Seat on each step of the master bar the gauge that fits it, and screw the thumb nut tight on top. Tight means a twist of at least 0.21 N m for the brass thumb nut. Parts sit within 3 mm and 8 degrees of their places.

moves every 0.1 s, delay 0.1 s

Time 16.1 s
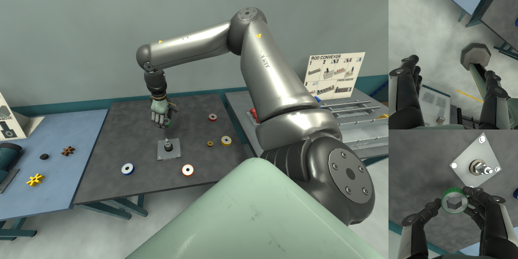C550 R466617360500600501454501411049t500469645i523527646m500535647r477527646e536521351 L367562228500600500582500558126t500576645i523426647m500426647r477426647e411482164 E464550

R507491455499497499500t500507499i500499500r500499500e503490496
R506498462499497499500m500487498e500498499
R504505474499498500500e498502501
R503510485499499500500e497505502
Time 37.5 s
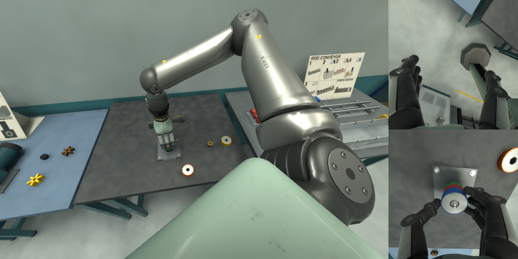C550 R468628344498600498529498404052t500466645i523529646m500536647r477528646e536524352 L367562228500600500582500558126t500576645i523426647m500426647r477426647e411482165 E464550

R506484500502497498500t500496500
R516483500502492499500m500502500
R527485501501487500500t500499500i500503500m500500499r500503500e525487497
R537490502500484500500i500503500m500498500r500504500
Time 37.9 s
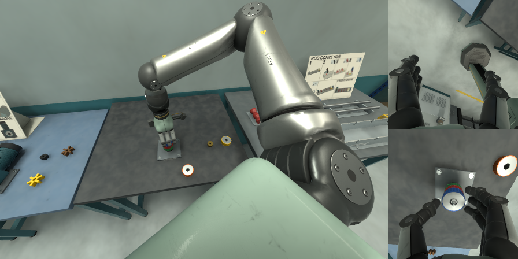C550 R473622344500600500537500407058t500463645i523532646m500539647r477530646e542519351 L367562228500600500582500558126t500576645i523426647m500426647r477426647e411482165 E464550

R543495502500482500500m500497500
R544499502500482500500m500497500r500503500
R543502503500481499500
R544504503500481499500
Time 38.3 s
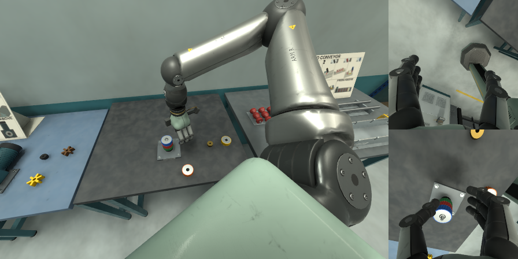C550 R490620345500600500561501421055t500463645i523534646m500536647r477534646e560520350 L367562228500600500582500558126t500576645i523426647m500426647r477426647e411482165 E464550

R543506503500482500500e541508493
R542509503500482500500
R541511502500482499500
R539515502500482499500
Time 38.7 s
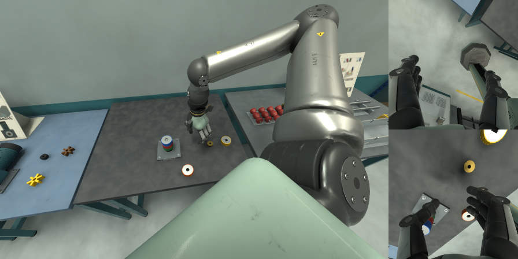C550 R509624346500600500581500441054t500463645i523534646m500535647r477534646e579525346 L367562228500600500582500558126t500576645i523426647m500426647r477426647e410482165 E464550

R534518502500483500500
R524518501500486500500e523524494
R513515500500491500500
R505508500500495499500
